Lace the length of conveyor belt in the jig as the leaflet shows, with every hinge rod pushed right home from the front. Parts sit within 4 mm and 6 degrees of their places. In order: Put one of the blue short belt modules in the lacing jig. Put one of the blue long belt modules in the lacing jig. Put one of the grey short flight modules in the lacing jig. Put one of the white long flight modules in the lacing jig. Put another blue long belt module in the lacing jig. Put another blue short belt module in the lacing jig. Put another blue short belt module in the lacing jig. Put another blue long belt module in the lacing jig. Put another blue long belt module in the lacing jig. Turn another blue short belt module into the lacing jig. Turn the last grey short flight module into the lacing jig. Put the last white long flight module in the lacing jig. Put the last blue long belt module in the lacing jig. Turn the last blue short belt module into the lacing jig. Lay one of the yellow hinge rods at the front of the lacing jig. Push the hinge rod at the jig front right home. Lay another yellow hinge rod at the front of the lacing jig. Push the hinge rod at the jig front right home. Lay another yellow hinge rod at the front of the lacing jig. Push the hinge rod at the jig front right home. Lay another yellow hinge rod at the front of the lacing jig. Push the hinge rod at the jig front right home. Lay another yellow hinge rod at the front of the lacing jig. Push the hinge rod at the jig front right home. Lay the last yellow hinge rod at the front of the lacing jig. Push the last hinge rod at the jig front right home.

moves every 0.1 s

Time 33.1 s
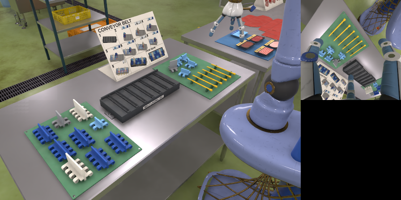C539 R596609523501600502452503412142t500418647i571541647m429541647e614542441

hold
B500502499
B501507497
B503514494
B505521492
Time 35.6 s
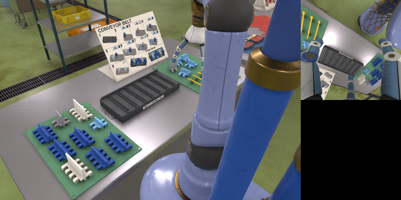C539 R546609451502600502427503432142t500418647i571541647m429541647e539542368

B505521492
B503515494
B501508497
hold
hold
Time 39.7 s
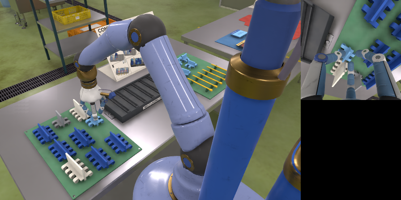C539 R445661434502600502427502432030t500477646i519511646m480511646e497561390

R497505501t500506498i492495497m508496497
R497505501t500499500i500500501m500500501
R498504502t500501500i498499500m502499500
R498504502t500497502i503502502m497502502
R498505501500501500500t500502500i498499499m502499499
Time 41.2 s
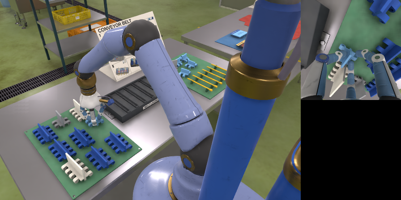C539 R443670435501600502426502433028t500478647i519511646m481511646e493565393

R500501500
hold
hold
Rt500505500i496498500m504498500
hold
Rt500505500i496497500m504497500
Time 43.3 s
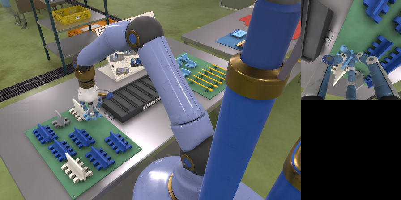C539 R443660435501600502426502433002t500489646i506506645m494505645e496562391

R506469511500499499500i489487491m511487491
R510476521500498499500
R514488529500497500500t500519489i487485489m513485488
R516497533500497500500t500518489i489486490m512486489
R517500534500498500500t500517490i490486491m511487490
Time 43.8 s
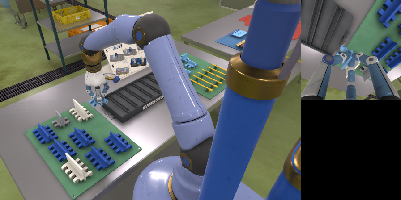C539 R450652449501600502429503430002t500489646i506505645m494505645e500562394

R516501533500498500500t500518490
R517501534500497500500m510486491
R515502532
R514504529501498500500
R511508520t500519489i491486492
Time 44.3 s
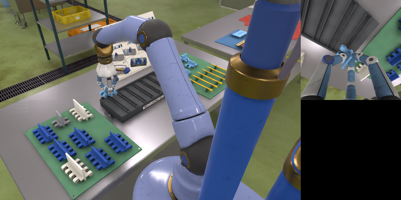C539 R457653466501600502432503427002t500489646i506505645m494505645e502568403

R506512510
R502511504
hold
Rt500520488i492486492m509486491
hold
hold
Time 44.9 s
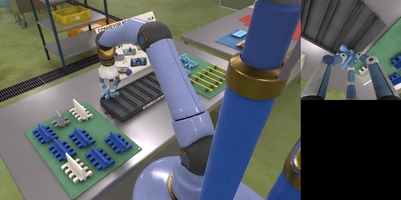C539 R458657468501600503432503427002t500489646i506505645m494505645e502570405

R500501499501502499500
R500502498503505498500i493486492m508486491
R499503497503505498500
R500504498502503499500
R500504500i494486493m507485492
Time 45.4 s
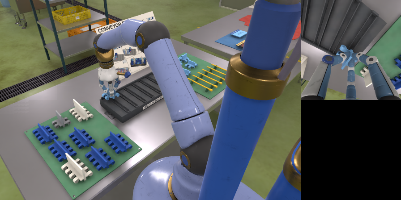C539 R458658467504600506428507431002t500489646i506505645m494505645e501570403

R500504500
R500504500
R501505500
R501505500
R500504500
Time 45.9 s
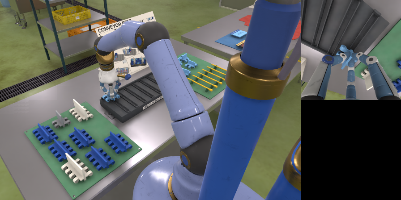C539 R459661467504600506428507431002t500489646i506505645m494505645e501570404

R500504500
R500504500
hold
R500501500
Rt500519488i495486493m506485492
Rt500520488i494485493m508485492
Rt500523485i491484490m510483489
Rt500526483i488482487m514482486
Rt500525483
Rt500513493i493492495m508492494
Rt500499500i500500501m500500501
Ri501500500m499500500
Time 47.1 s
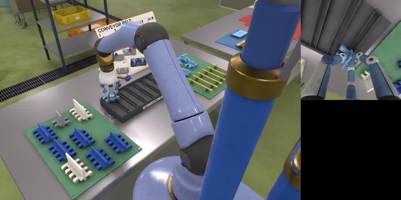C539 R458662467504600506428507431004t500487647i506506645m493505645e500571404

Rt500499500i502500500m498500500
Rt500499499i502501499m498501499
Rt500498500i503501500m497501500
Rt500491500i510505501m490505501
Ri511504501m490505501
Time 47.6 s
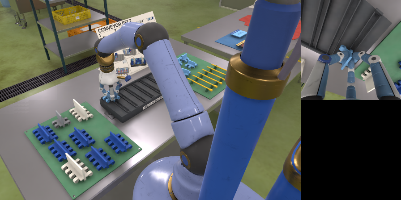C539 R459663467504600506428507431018t500480647i513509645m487508645e500571404

Rt500495500i508503501m492504501
hold
hold
hold
R500490500
R498480499
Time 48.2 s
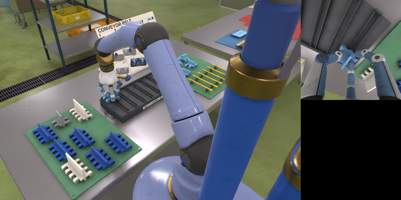C539 R458661467504600506428507431028t500477647i518511646m481511646e501570404

R493474495
R486473490
R474482482
R464493474499500500500i501501501m499500501
R460500471
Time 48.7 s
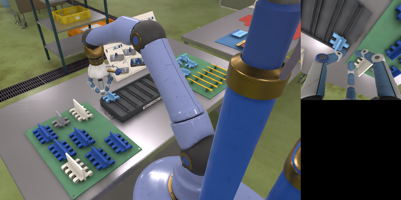C539 R448651459504600506428507431028t500477647i519511646m481511646e497568399

R459500471499501500500t500499500i502501500m499501500
R459500471
R458500471499500501500t500498500m499501500
R459501471t500499500
R460500471499500501500t500499500i501501500m498500500
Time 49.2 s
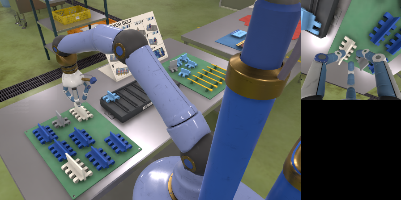C539 R425651443504600504427506432031t500476647i520512646m480512647e485573394

R459500470499501501500
R459500470m499500500
R459500470
R460500470499500501500
R461504471
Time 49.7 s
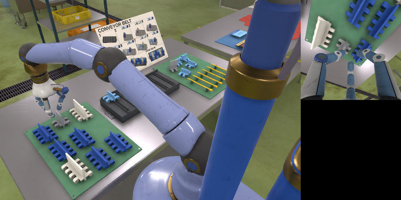C539 R403651426503600503426504432033t500475647i521513646m479512646e471584388

R464509474
R474519482500500501500
R487527492
R496526498
R499519499
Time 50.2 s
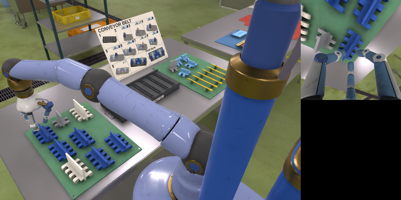C539 R392661418503600503426504432033t500475647i521513646m479512647e462597384

R500510500
hold
hold
hold
hold
R499503500499500501500
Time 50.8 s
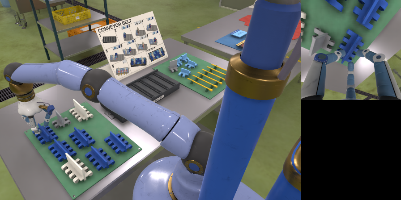C539 R392664418502600502426503432033t500475647i521513646m479512647e462597385

R498508500
R499511501500500501500
R500512500
R500510500
R500508500
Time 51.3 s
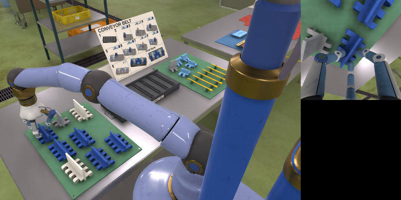C539 R391670418501600502426502432033t500475647i521513646m479512647e462598385

R500505500
hold
hold
R500499500t500503500i498499500m502499500
Rt500505500i496497500m504498500
Rt500505500m504498500
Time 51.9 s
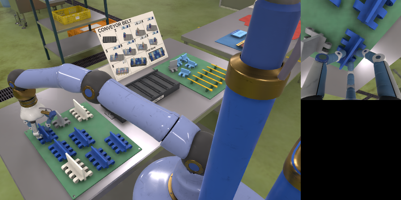C539 R391671418501600502426502432029t500478647i520512646m480511647e462599385

Rt500505500i496497500m504498500
Rt500505500i496498500m504498500
Rt500505500i496498500m504498500
Rt500505500i496498500m504498500
Rt500505500i496498500m504497500
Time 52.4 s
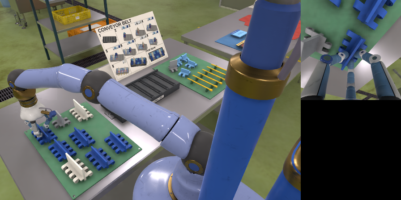C539 R391671418501600502426502432017t500485647i515508647m485508647e462599385

Rt500505500i496498500m504497500
Rt500501500i496497500m505497500
Rt500500499i500499499m505497499
Ri500500499m506496499
Rm506496499
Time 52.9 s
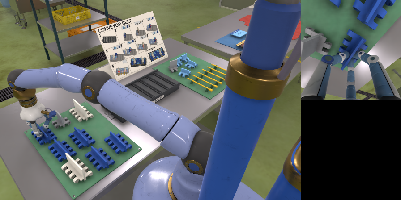C539 R391671418501600502426502432009t500486647i511507646m491506647e462599385

Rm506496499
Rt500506497i495497497m506495495
R500499500t500515492i484491490m515490488
R500493500t500522487i477486483m523485480
R500486500t500523487i478486483m523484480
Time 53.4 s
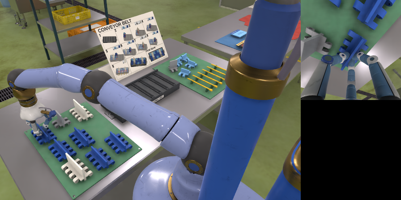C539 R391670418501600502426502432002t500488646i507505644m495505645e462598385

R500479500t500521487m523484479
R501473500
R503467501
R507465504m523484480
R519472510
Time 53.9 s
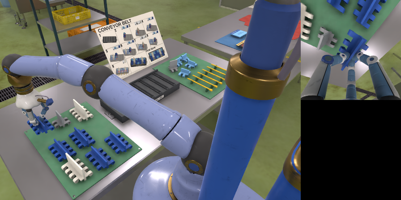C539 R392655419500600502426502432001t500489646i506505644m496505645e464593385

R531481515
R538490518
R540496519
R540499520
R541499520
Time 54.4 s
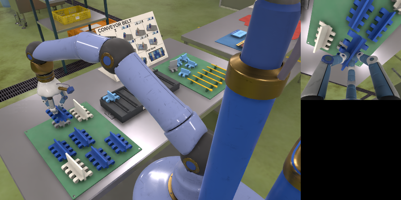C539 R412650429500600502426502432001t500489646i506505644m496505645e479574389

R541499520
R541499520
R541499520
R541499520
R540499520
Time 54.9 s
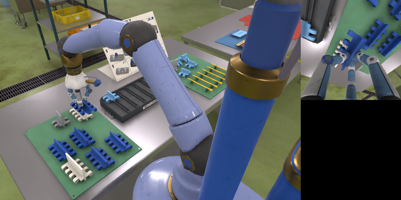C539 R434650440500600502426502432001t500489646i506505644m496505645e493565392

R539499520
R539500520
R540500519
R538499518
R535500517
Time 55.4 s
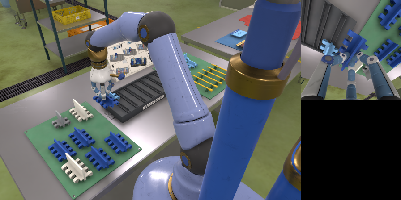C539 R455650451500600502426502432001t500489646i506505644m496505645e504560394

R530500516
R525501513
R517503508
R509506504
R504505502
